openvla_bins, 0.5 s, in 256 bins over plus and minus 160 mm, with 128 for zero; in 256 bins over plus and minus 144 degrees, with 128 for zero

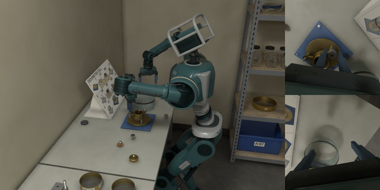R 40 -84 2070, 1 90 44, 92 -18 35, 110. L -81 89 1841, 0 90 45, -30 -42 86, 32. Base. Camera 989, -1 -89 -45

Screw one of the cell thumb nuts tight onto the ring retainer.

128 128 128 128 128 128 255 128 127 128 128 117 122 0 128 128 128
